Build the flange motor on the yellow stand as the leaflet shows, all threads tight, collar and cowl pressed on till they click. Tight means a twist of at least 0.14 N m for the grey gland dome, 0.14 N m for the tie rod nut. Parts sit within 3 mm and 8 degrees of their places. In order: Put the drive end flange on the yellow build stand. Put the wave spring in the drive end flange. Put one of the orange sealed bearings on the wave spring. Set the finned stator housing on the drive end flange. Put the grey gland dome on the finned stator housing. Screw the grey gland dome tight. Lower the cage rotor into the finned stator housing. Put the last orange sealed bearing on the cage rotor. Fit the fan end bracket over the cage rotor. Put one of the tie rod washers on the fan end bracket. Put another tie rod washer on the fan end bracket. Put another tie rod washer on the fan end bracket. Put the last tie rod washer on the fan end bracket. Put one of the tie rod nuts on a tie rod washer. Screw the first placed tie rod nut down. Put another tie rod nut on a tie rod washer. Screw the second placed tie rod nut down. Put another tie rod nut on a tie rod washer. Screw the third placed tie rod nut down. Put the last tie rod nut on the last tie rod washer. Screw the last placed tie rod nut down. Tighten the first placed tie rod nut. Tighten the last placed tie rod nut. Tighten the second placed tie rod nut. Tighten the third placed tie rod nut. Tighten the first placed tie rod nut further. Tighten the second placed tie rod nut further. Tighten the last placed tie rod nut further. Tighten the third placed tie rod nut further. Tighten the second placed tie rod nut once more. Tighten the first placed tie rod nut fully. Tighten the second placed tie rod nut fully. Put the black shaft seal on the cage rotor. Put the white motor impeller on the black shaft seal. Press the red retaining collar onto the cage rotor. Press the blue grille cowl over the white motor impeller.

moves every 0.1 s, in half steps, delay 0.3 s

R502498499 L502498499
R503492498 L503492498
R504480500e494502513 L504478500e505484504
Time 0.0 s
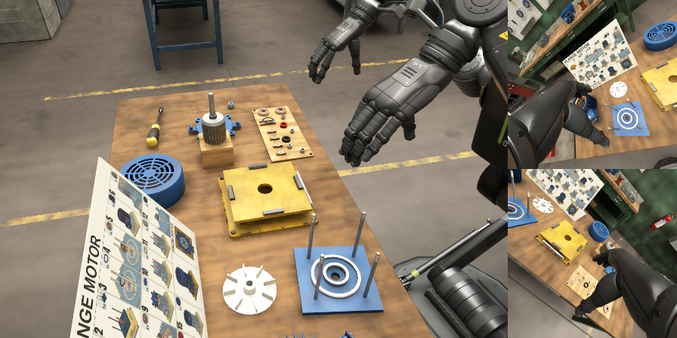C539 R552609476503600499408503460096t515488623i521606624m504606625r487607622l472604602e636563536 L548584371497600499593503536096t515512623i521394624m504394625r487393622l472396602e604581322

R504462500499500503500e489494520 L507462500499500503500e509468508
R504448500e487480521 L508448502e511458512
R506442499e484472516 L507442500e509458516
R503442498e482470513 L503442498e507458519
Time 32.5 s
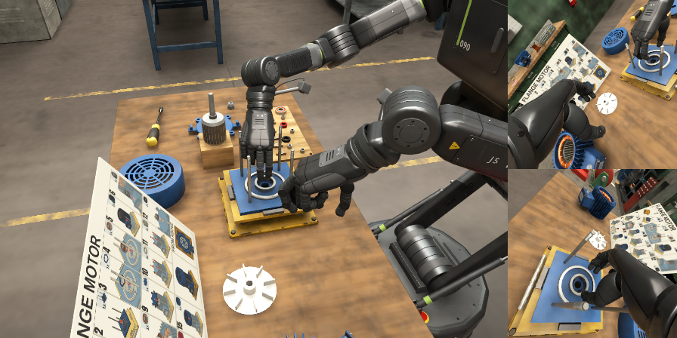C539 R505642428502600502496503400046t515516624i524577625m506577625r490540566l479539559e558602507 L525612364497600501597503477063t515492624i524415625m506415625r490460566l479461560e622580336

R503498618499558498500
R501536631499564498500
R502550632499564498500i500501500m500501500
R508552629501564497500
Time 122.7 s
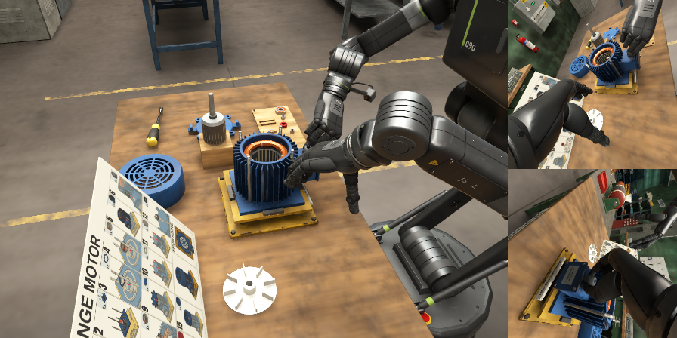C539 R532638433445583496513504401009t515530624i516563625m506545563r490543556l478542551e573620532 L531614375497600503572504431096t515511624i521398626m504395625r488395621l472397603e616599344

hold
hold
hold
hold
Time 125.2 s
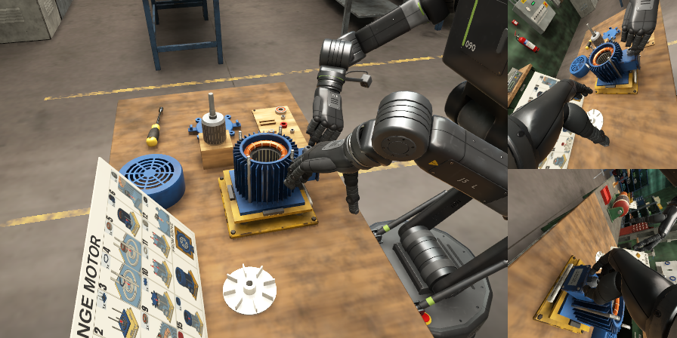C539 R535637437460592495521504402018t515524624i515570625m506543573r490540565l479539559e571616535 L531614375497600503572504431096t515511624i521398626m504395625r488395621l472397603e616599344

R462498494
R460498502i498502500
R456498507
R460498495
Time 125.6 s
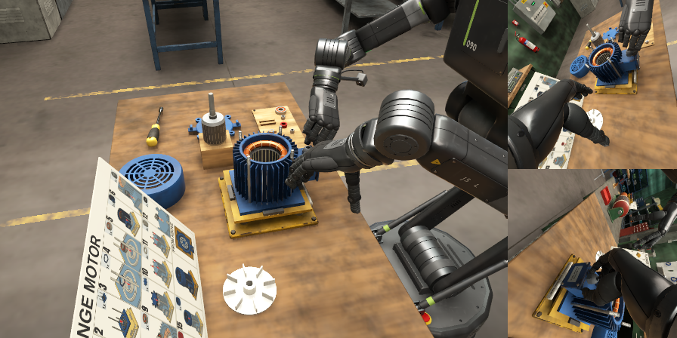C539 R533637436461592495523504403019t515522624i517569625m506544574r490540566l478539560e570615533 L532614375497600503572504431096t515511624i521398626m504395625r488395621l472397603e616599344

R470498480i495501501
R488500484i495499500
R528502496i498498500
R529498506i500498500
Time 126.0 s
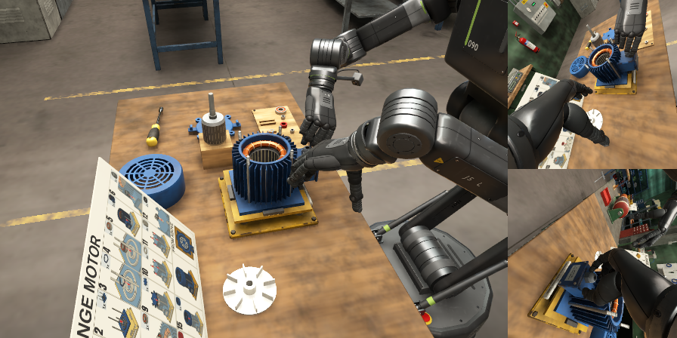C539 R530636435460592494523504403022t515522624i517575626m506544574r490540566l478539560e569614532 L533613375497600503572504431096t515511624i521398626m504395625r488395621l472397603e616599344

hold
R506496503i501499500
hold
R500500500500498500500
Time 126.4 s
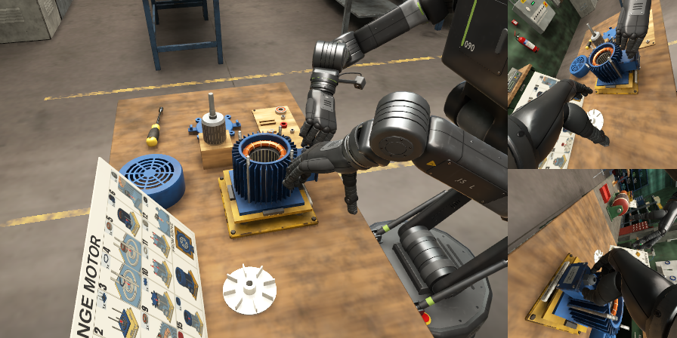C539 R532637434460591495521504402021t515522624i514572626m506544574r490540566l478539560e569615531 L531614375497600503572504431096t515511624i521398626m504395625r488395621l472397603e615599344

R501500502499492505500
R502500503497484511500
R503502505496480516500
R503502505495478519500
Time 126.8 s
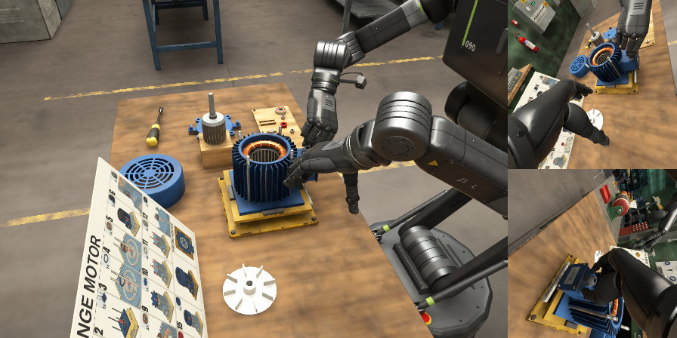C539 R532637434460591495522504403021t515522624i515572626m506544574r490540566l478539560e570615531 L531614375498600503572504431096t515511624i521398626m504395625r488395621l472397603e616599344

R503504505494478517500
R502502503494482513500
R500502504495490507500
hold
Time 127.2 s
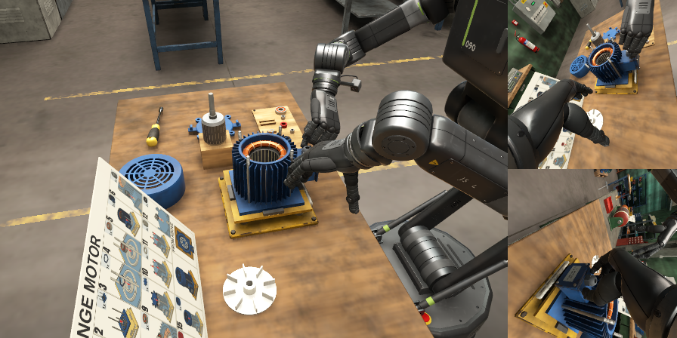C539 R532638434451586486535505407021t515522624i515572626m506544574r490540566l478539560e571616534 L532614375497600503572504431096t515511624i521398626m504395625r488395621l472397603e616599344

R501500502
hold
Ri500499499
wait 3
Rt501502500i500499500
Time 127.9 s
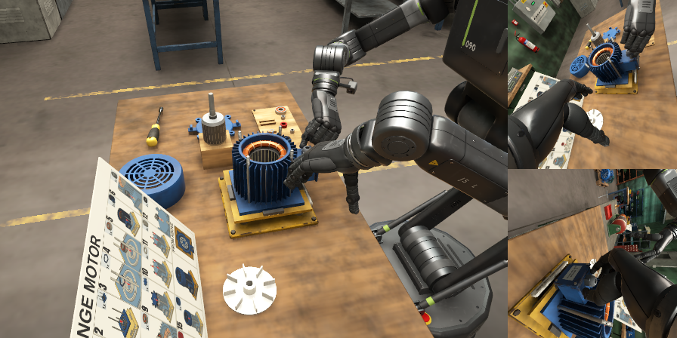C539 R532638434448583480541504409020t515522624i515571625m506544574r490540566l478539560e572616537 L531614375497600503572504431096t515511624i521398626m504395625r488395621l472397603e616599344

Rt501504500i500497501
hold
R501500502500502500500t501505500i500495500
R501500502t500504500i500494500
Rt500506500i500494500
Rt500504500i500499500
R501498502500502500500t500504500
